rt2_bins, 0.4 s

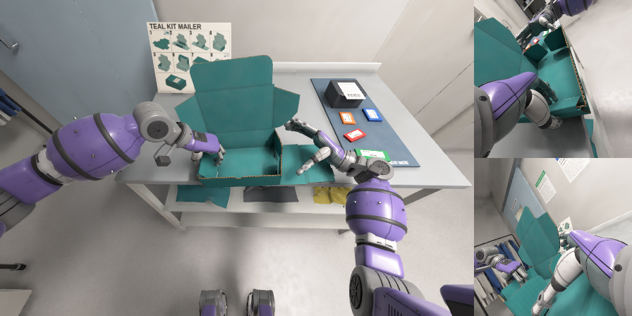R 471 -164 928, -5 97 -23, 92 13 38, 96, tips 18 -27 117, 23 136 105, 4 127 120, -14 121 116. L 457 90 871, 5 7 -100, -32 95 5, 34, tips 14 -22 125, 24 -69 126, 6 -71 126, -10 -41 64. Base. Head 0 54. Camera 150 0 1326, 58 0 -81, 0 -100 0

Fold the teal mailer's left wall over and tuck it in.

0 128 127 123 128 128 128 0 128 128 128 128 128 128 128 128 128 128 128 128 128 128 128 128 128 128 207 128 128 128 128 128 128 128 128 128 128 128 128 128 128 128 128 128
